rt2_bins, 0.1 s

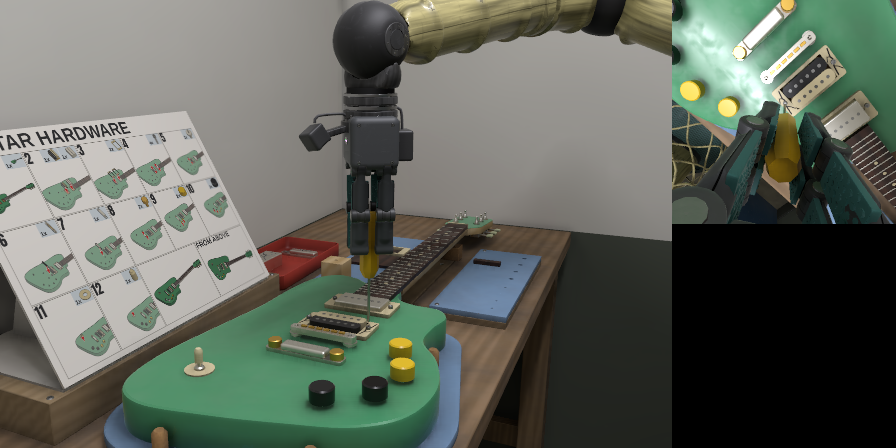R 683 -171 173, 0 0 -100, 43 -91 0, 20. Base. Camera 469 568 379, 32 -92 -24, -94 -33 0

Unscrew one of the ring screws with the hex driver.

0 128 128 128 128 128 89 255 128 128 128
